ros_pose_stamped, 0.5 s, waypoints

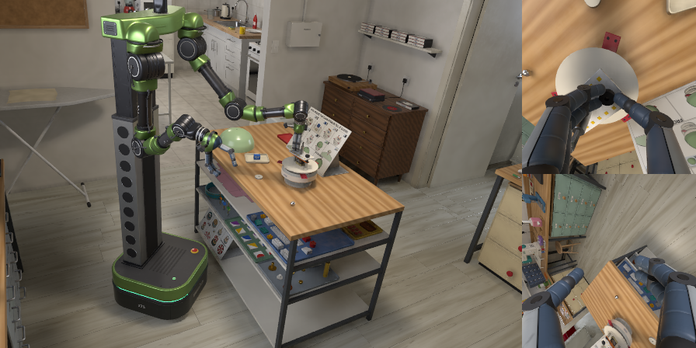R 504 -361 327, 62 -12 -78, -78 -1 -62, 72, tips 0 -45 145, 12 44 147, -12 44 147. L 665 292 185, 0 -7 -100, -10 99 -7, 13, tips 0 15 144, 12 -13 145, -12 -16 146. Base. Camera 1010 -1755 1093, -22 86 -47, 95 29 9
right_pose: {position: {x: 0.5044, y: -0.3614, z: 0.3271}, orientation: {x: -0.654, y: 0.678, z: -0.273, w: 0.192}}
right_gripper: {position: 0.0722}
right_thumb: {thumb_x: 0.0000, thumb_y: -0.0450, thumb_z: 0.1451}
right_index: {index_x: 0.0115, index_y: 0.0441, index_z: 0.1466}
right_middle: {middle_x: -0.0115, middle_y: 0.0444, middle_z: 0.1468}
left_pose: {position: {x: 0.6655, y: 0.2919, z: 0.1855}, orientation: {x: 0.049, y: -0.998, z: 0.037, w: 0.000}}
left_gripper: {position: 0.0127}
left_thumb: {thumb_x: 0.0000, thumb_y: 0.0150, thumb_z: 0.1444}
left_index: {index_x: 0.0115, index_y: -0.0134, index_z: 0.1450}
left_middle: {middle_x: -0.0115, middle_y: -0.0163, middle_z: 0.1462}
base: {forward: 0.0000, left: 0.0000, turn_left: 0.000}

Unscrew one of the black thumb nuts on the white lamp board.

right_pose: {position: {x: 0.5043, y: -0.3610, z: 0.3267}, orientation: {x: -0.654, y: 0.678, z: -0.273, w: 0.192}}
right_gripper: {position: 0.0727}
right_thumb: {thumb_x: 0.0000, thumb_y: -0.0450, thumb_z: 0.1452}
right_index: {index_x: 0.0115, index_y: 0.0442, index_z: 0.1465}
right_middle: {middle_x: -0.0115, middle_y: 0.0448, middle_z: 0.1468}
left_pose: {position: {x: 0.6688, y: 0.2918, z: 0.1860}, orientation: {x: -0.247, y: -0.968, z: 0.036, w: 0.008}}
left_gripper: {position: 0.0210}
left_thumb: {thumb_x: 0.0000, thumb_y: 0.0194, thumb_z: 0.1450}
left_index: {index_x: 0.0115, index_y: -0.0180, index_z: 0.1457}
left_middle: {middle_x: -0.0115, middle_y: -0.0207, middle_z: 0.1464}
base: {forward: 0.0001, left: 0.0000, turn_left: 0.000}
